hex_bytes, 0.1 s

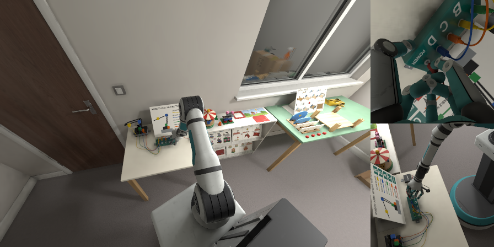R -107 906 724, -37 83 42, 0 -45 89, 47, tips 0 -61 146, 10 -5 147, -12 -18 91, -9 7 147, 14 5 119. Base. Camera 966, 0 71 71, 100 0 0

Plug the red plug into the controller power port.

800800800800800800CC0800800800800800800800800800800800800800800800800800800
